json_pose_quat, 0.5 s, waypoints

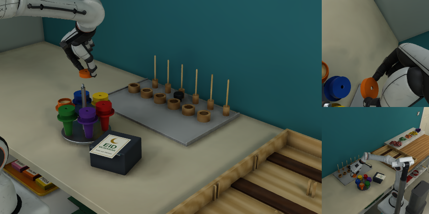R 561 191 192, 36 0 -93, 4 100 1, 27, tips 21 32 176, 22 98 178, 9 64 89, -14 61 79, -31 59 72. Base. Camera -351 -1011 779, 66 61 -44, 68 -73 0
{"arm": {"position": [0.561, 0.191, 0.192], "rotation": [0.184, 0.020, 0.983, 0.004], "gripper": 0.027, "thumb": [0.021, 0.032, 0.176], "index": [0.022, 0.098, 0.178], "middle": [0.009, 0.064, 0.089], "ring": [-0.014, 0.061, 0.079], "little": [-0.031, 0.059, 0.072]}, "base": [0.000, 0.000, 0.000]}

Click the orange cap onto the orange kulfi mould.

{"arm": {"position": [0.460, 0.175, 0.194], "rotation": [0.172, -0.071, 0.982, 0.017], "gripper": 0.012, "thumb": [0.025, 0.057, 0.170], "index": [0.025, 0.075, 0.172], "little": [-0.030, 0.058, 0.073]}}
